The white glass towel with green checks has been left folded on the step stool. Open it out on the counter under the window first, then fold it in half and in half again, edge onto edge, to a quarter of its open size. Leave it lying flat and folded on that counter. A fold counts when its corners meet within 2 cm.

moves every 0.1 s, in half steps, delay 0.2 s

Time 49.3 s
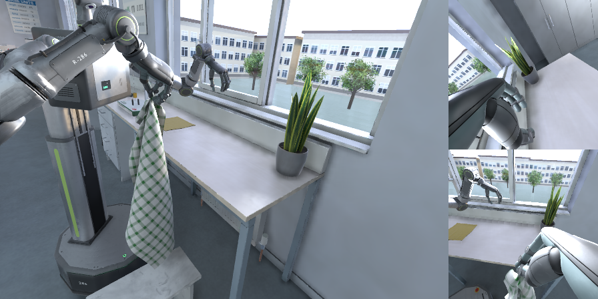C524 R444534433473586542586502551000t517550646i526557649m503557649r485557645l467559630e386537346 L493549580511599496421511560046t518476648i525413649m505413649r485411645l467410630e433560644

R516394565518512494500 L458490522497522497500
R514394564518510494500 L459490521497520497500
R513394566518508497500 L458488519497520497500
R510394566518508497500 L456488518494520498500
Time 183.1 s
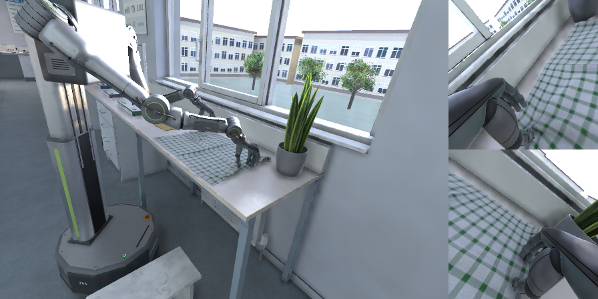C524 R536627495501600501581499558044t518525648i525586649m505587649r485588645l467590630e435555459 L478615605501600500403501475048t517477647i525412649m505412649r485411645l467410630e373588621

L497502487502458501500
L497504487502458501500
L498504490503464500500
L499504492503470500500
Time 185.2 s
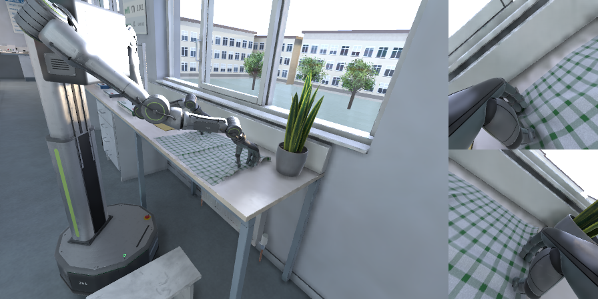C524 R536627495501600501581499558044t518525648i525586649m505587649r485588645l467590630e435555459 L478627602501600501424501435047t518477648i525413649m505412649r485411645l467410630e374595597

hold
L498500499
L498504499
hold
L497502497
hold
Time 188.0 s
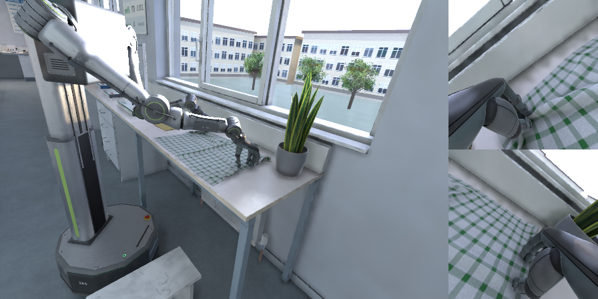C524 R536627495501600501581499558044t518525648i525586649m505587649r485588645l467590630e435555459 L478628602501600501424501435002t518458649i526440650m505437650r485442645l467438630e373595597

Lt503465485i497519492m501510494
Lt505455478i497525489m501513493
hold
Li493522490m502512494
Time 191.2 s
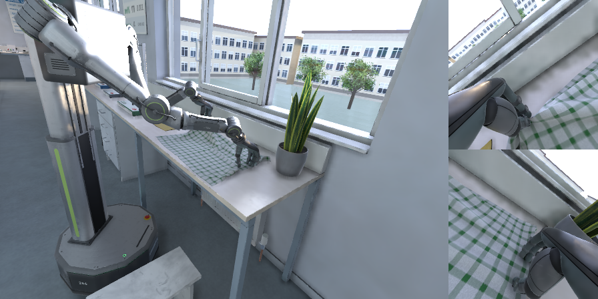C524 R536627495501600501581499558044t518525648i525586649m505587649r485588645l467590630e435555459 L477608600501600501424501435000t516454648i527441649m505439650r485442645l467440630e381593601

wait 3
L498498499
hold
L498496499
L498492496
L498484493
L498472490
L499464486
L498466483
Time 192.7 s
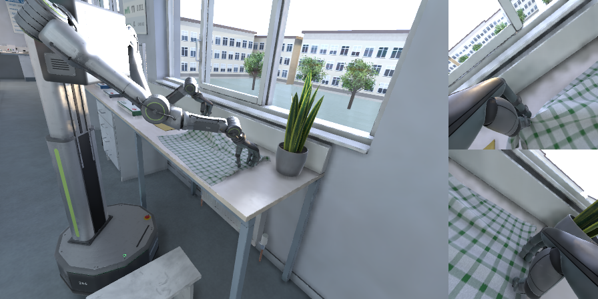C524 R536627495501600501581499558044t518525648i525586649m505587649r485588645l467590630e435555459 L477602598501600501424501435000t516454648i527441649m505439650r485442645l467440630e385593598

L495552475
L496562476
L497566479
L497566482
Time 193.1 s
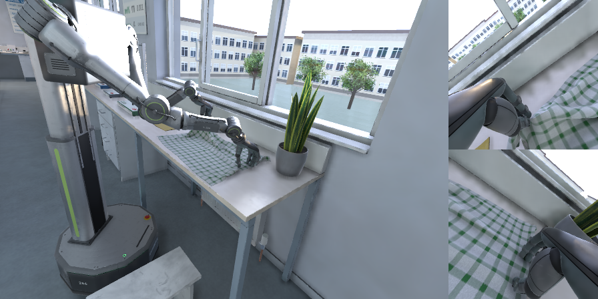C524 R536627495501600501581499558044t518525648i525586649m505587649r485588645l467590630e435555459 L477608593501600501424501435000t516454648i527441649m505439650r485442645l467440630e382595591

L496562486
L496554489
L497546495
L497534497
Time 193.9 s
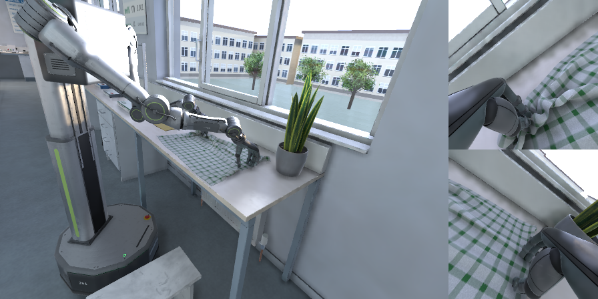C524 R536627495501600501581499558044t518525648i525586649m505586649r485588645l467590630e435555459 L477627590501600501424501435000t516454648i527441649m505439650r485442645l467440630e373597583

L498500499t507459480i496523489l500499500
Lt504475489i497507497m500502497r499491501l498491501
Lt502505499i499486501m500487500r499476502l498478502
Lt502525501i500475500m500474500r499475501l499475501
Lt502530501i500473498m500475500r501475500l501480499
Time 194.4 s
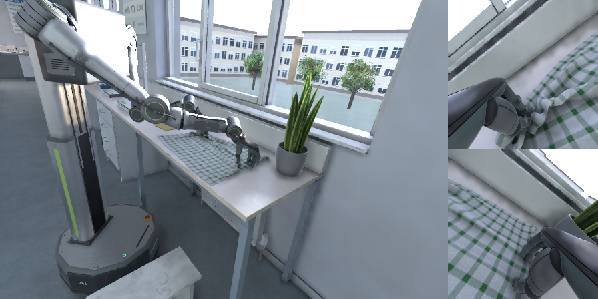C524 R536627495501600501581499558044t518525648i525586649m505586649r485588645l467590630e435555459 L477627590501600501424501435000t516453648i525439650m505438650r485441645l467438630e373597583

Lt501529500r501488498
Lt500511499i500492499m500493499r501493499l502492499
Lt500501500m500498500
Lt500496500r500499500
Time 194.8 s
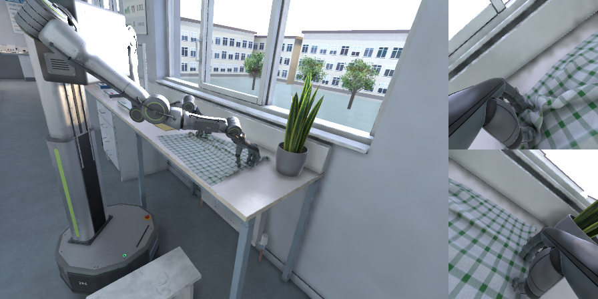C524 R536627495501600501581499558044t518525648i525586649m505586649r485588645l467590630e435555459 L477627590501600501424501435049t518479648i525411649m505412649r485411646l466412630e373597583

hold
hold
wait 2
L498490499
L498480499
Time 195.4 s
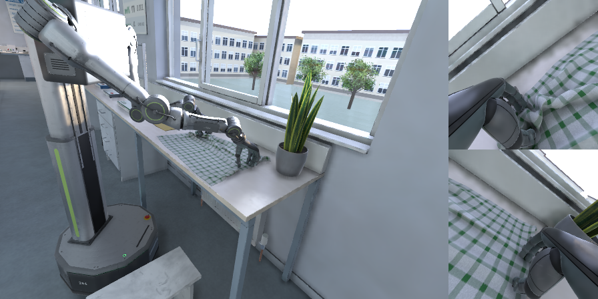C524 R536627495501600501581499558044t518525648i525586649m505586649r485588645l467590630e435555459 L477627590501600501424501435051t518479648i525410649m505410649r485410645l467407630e373597583

L498464499
L498452499
L496446505500504500500
L495448512500510500500
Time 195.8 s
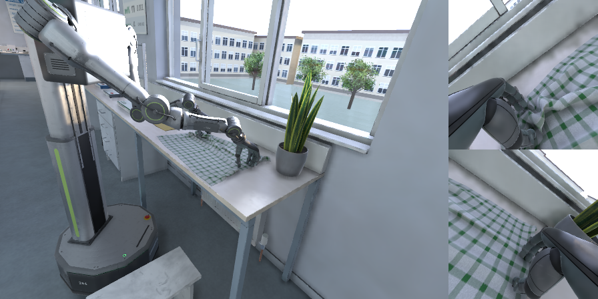C524 R536627495501600501581499558044t518525648i525586649m505586649r485588645l467590630e435555459 L477623590501600501424501435051t518479648i525410649m505410649r485410645l467407630e374597583

L491460526499520502500
L489472538500528503500
L487484549500536503500
L486490554499540502500
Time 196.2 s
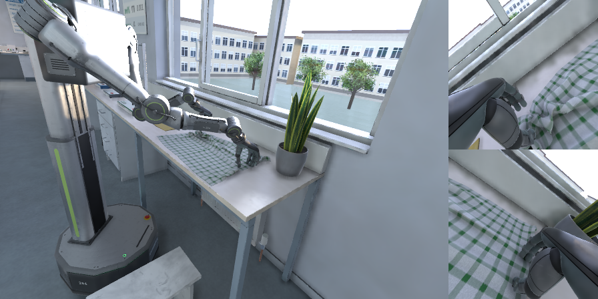C524 R536627495501600501581499558044t518525648i525586649m505586649r485588645l467590630e435555459 L476615593501600500419501441051t518479648i525410649m505410649r485410645l467407630e376596589

L487492557499542502500
L485494555497542500500
L484496554498542499500
L483500551498542499500
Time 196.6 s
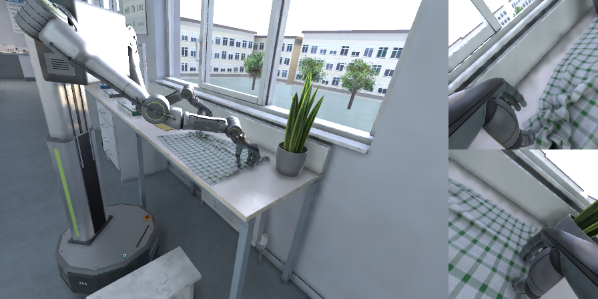C524 R536627495501600501581499558044t518525648i525586649m505586649r485588645l467590630e435555459 L474614602499600501407500463051t518479648i525410649m505410649r485410645l467407630e373592609

L485502550498542499500
L485504550499542502500
L485504550499542502500
L485504550498542499500
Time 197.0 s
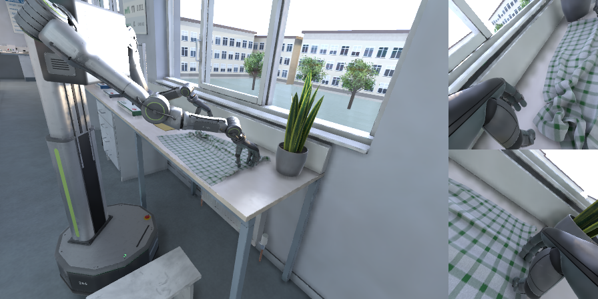C524 R536627495501600501581499558044t518525648i525586649m505586649r485588645l467590630e435555459 L472614611500600501401500488051t518479648i525410649m505410649r485410645l467407630e367584630

L484504547498540499500
L485504542498536499500
L489502532498528499500
L494500523498520499500
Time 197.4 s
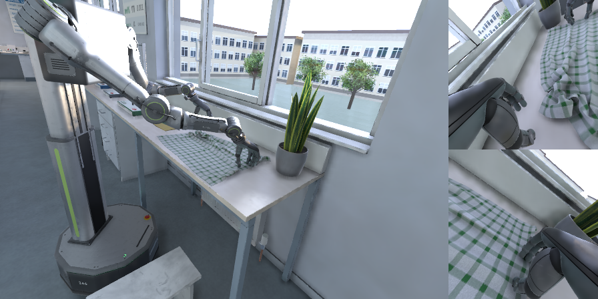C524 R536627495501600501581499558044t518525648i525586649m505586649r485588645l467590630e435555459 L469615620499600501401499514051t518479648i525410649m505410649r485410645l467407630e363573646

L495498512
hold
hold
hold
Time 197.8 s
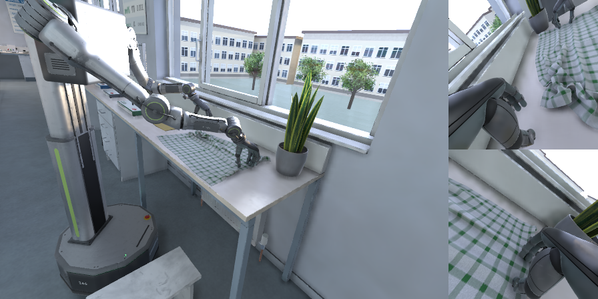C524 R536627495501600501581499558044t518525648i525586649m505586649r485588645l467590630e435555459 L468616624500600500403500525051t518479648i525410649m505410649r485410645l467407630e361567653

L499498494501496498500t500499500i500501500m500502500r500502500
L501498490500490497500t500495500i500504500m500505500r500506500l500504500
L501498483501480496500m500505500
L502498478501472493500i500504500m500505500r500506500l500504500
L505498473501464490500t499497500i500503500m500505500r500506500l500504500
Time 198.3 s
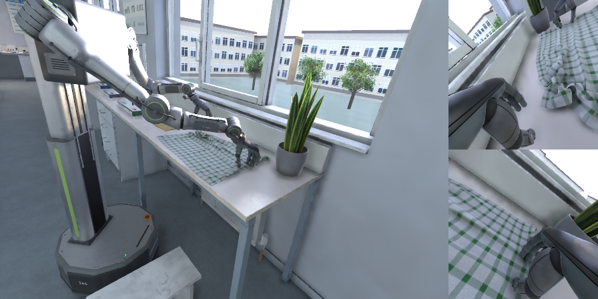C524 R536627495501600501581499558044t518525648i525586649m505586649r485588645l467590630e435555459 L468616623500600500403500523049t518478648i525411649m505412649r485412645l467408630e361568653

L507498470502460488500t499497500i500503500m500505500r500506500l500504500
L507496467502458488500t500497500i500503500m500505500r500506500l500504500
L507496467503458490500t500497500i500503500m500505500r500506500l500505500
L506496468503458490500t500496500i500503500m500505500r500506500l500505500
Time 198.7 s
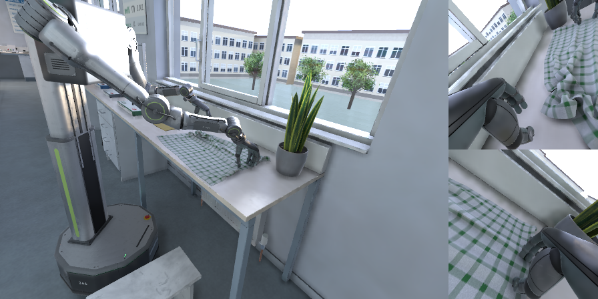C524 R536627495501600501581499558044t518525648i525586649m505586649r485588645l467590630e435555459 L470616620505600500400505503038t518473648i525416649m505419649r485420645l467414630e359575645

L506498468502458488500i500503500m500505500r500506500l500505500
L507498470502460488500t500496500i500503500m500505500r500506500l500505500
L507500470502464491500t500496500i500503500m500505500r500506500l500505500
L506502471502472494500t500496500i500503500m500505500r500506500l500506500
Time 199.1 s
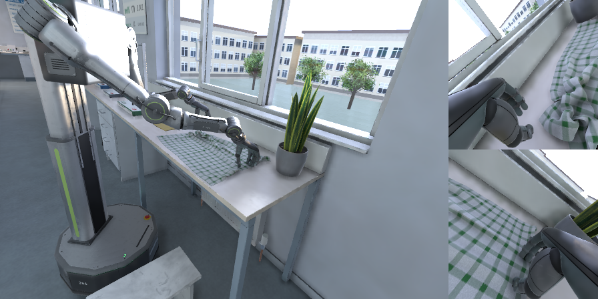C524 R536627495501600501581499558044t518525648i525586649m505586649r485588645l467590630e435555459 L471616614511599503403512477029t518469648i525420649m505425649r485427645l467419630e359585629

L503506474501480496500t500496501i500503501m500505500r500506500l500506500
L502510478503488497500t500496501i500503501m500505500r500506500l500506500
L501514483t500495500i500504500m500505500l500506500
L502518486t500493500i500507500m500505500l500506500
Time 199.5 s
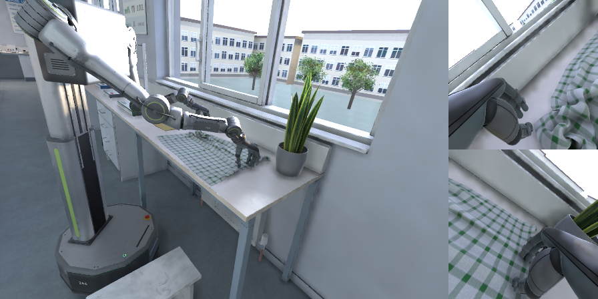C524 R536627495501600501581499558044t518525648i525586649m505586649r485588645l467590630e435555459 L473616610515599506410516460020t518465648i525423649m505431649r485434645l467426630e360592614

L502520488t500493500i500506500m500505500l500506500
L499522492t500494500i500506500
L498522496t500493500i500507500
L497520497t500493500i500506500
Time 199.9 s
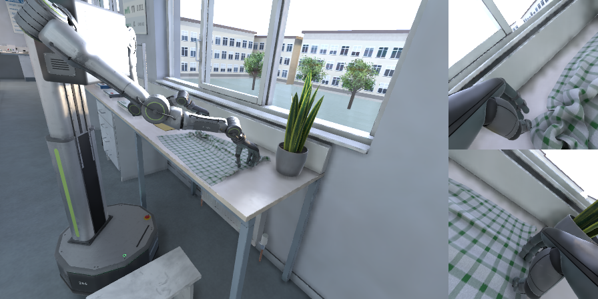C524 R536627495501600501581499558044t518525648i525586649m505586649r485588645l467590630e435555459 L474620607515599507411517458007t518458649i525430650m505437649r485439645l467434630e360594608

L498514499i500507500
Lt501489496i499506497m500503498
Lt501489496i499507497
hold
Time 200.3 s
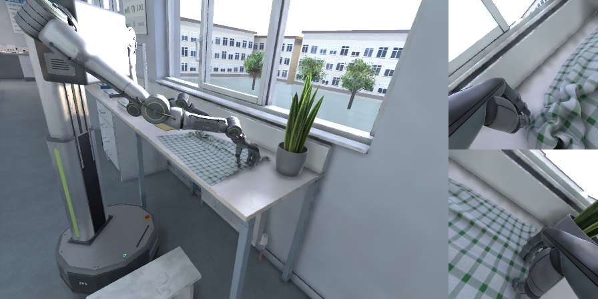C524 R536627495501600501581499558044t518525648i525586649m505586649r485588645l467590630e435555459 L474624607515599508411517458000t518451649i525436650m505439649r485439645l467436630e359594606

L497498497t502481493i499511496m500504498
Lt501489496i500507497m500502499
Lt500499499i500503499m500500501
Li500502499
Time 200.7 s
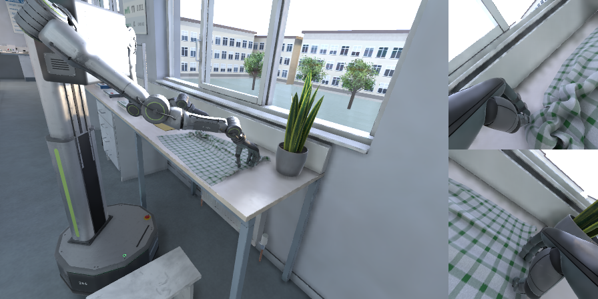C524 R536627495501600501581499558044t518525648i525586649m505586649r485588645l467590630e435555459 L474624607515599508411517458000t518447647i525437650m505440648r485439645l467436630e359594606

Li500503499m500501500
Lt500497499
hold
L498502496
L499506494
L499510492
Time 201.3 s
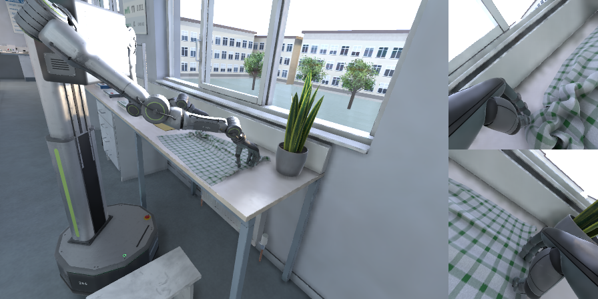C524 R536627495501600501581499558044t518525648i525586649m505586649r485588645l467590630e435555459 L474624607515599508411517458000t518449647i526437649m504440649r485439645l467436630e358594606

L501508493
L499504494
Lt501493498i499504499m501505499r500504500l500504500
Lt503478491i498513495m501509497
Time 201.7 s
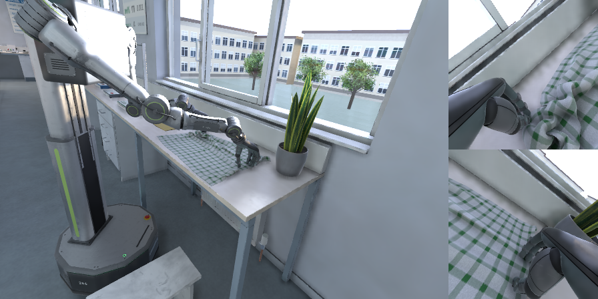C524 R536627495501600501581499558044t518525648i525586649m505586649r485588645l467590630e435555459 L474626606515599507411517458000t518449647i526437649m504440649r485439645l467436630e358595604

Lt505465483i497520491m501512495
Lt505461480i498522490m501512494
Lt505464480
Lt505469482
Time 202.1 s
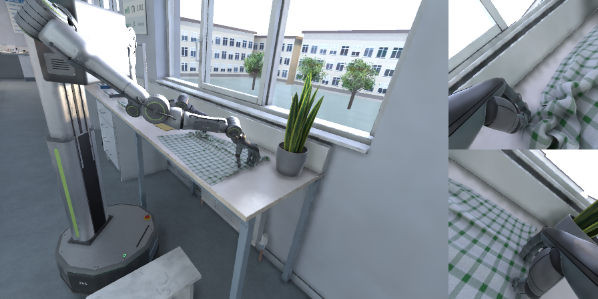C524 R536627495501600501581499558044t518525648i525586649m505586649r485588645l467590630e435555459 L474626606515599508411517458000t518444646i529438649m505444648r485442645l467440630e358595604

Lt505469482
Lt500499499i500508497m498497499r500496500l500496500
Lt500503500i501506498m498496500
L498500499i501505499m498496501
L498502499t500500499i500507498l500499500
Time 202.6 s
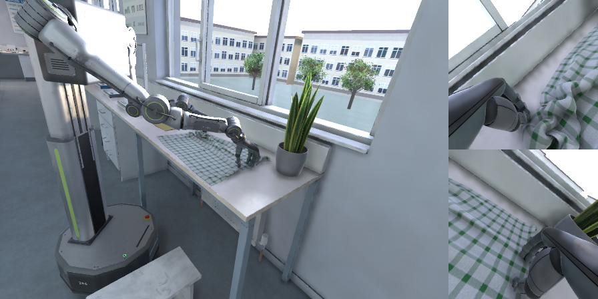C524 R536627495501600501581499558044t518525648i525586649m505586649r485588645l467590630e435555459 L474626606515599508411517458000t518442645i524434651m506444648r485442645l467439630e358595604

L498504499t499505501i500503499m499496502
Lt499505501
Lm499495502
Lt499505501
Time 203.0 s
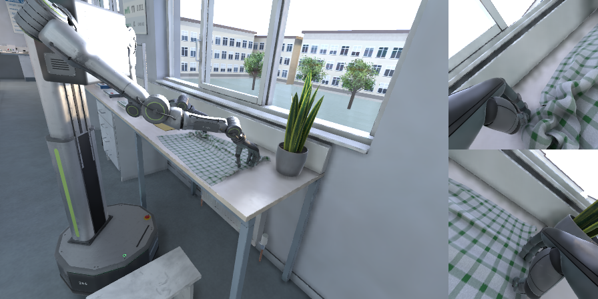C524 R536627495501600501581499558044t518525648i525586649m505586649r485588645l467590630e435555459 L474627606515599508411517458000t518443645i527435650m504443648r485439645l467436630e358595604

hold
Lm499496502
L497500497t500503500i500501500
L497502497t501500500i499502500m500504500r500504500l500503500
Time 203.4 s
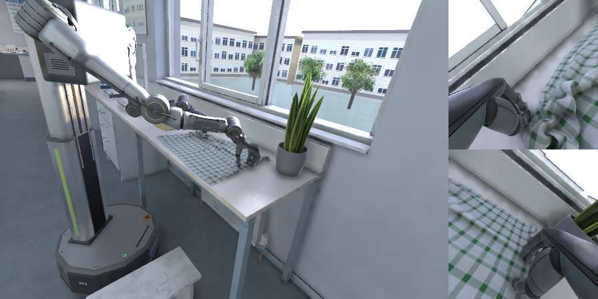C524 R536627495501600501581499558044t518525648i525586649m505586649r485588645l467590630e435555459 L474627606515599508411517458000t517446645i527436650m504440649r485439645l467436630e358595604

Lt503484494i498510496m501509497l500504500
L498500499t505470486i498518492m502512495
Lt506465482i498521489m502512493
hold
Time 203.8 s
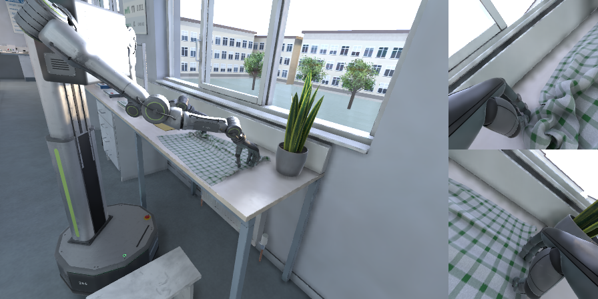C524 R536627495501600501581499558044t518525648i525586649m505586649r485588645l467590630e435555459 L474627606515599508411517458000t517447645i526438650m503441650r485441645l467438630e358595603

Lt506474486i496519491m503509495
Lt508475486i501524489
Lt508475486
Lt508474486i502527488m504512493
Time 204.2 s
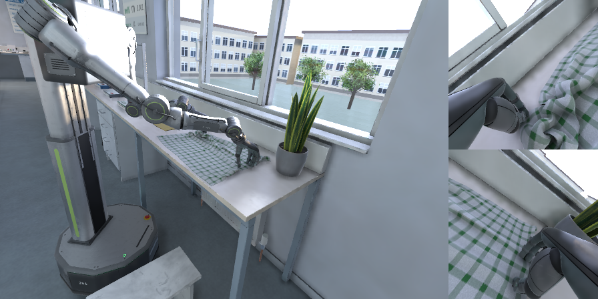C524 R536627495501600501581499558044t518525648i525586649m505586649r485588645l467590630e435555459 L474628606515599508411517458000t514437642i521433650m502442649r485442645l467440630e358595603

Lt507475486
hold
Lt504475485i495525489
L497500497
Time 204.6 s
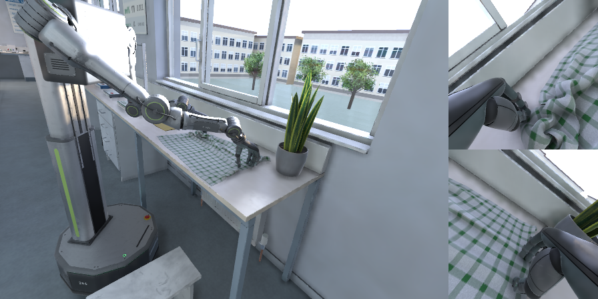C524 R536627495501600501581499558044t518525648i525586649m505586649r485588645l467590630e435555459 L474628606515599508411517458000t519436643i528435650m507442650r485442645l467440630e358595603

Lt503475485
hold
hold
hold
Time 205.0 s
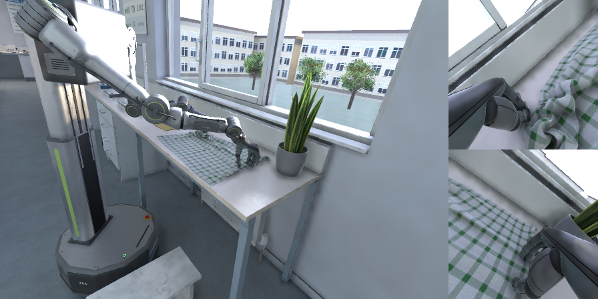C524 R536627495501600501581499558044t518525648i525586649m505586649r485588645l467590630e435555459 L474628606515599508411517458000t520437643i526431651m508442649r485442645l467440630e358595603

Li497529487
hold
hold
Li495527488
hold
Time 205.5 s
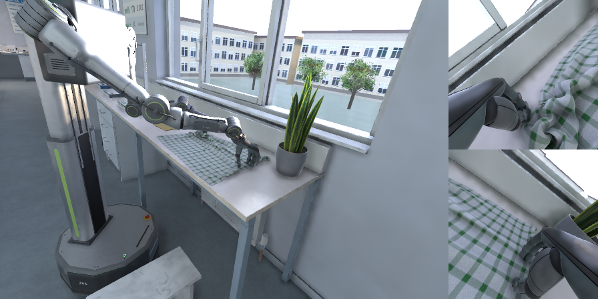C524 R536627495501600501581499558044t518525648i525586649m505586649r485588645l467590630e435555459 L474628606515599508411517458000t520437643i528433651m508442649r485442645l467440630e358595603

hold
L498500499
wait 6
L501500506
R497498497 L501500514
R498498496 L507500526
R501498496 L509500539
R501498496 L514500548
